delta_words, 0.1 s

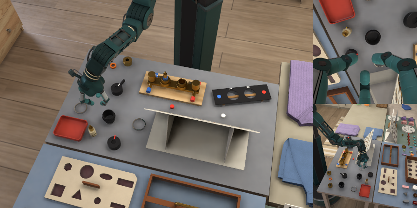R -272 1106 707, 0 100 1, 87 -1 49, 29, tips 0 -23 152, 20 11 152, -20 11 152. Base. Camera 1321, -3 85 53, 100 3 0

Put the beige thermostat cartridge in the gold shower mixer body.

R left 31 up 11 near 29 ccw 3 open 1t500501500i499500500m500501500 B500500500
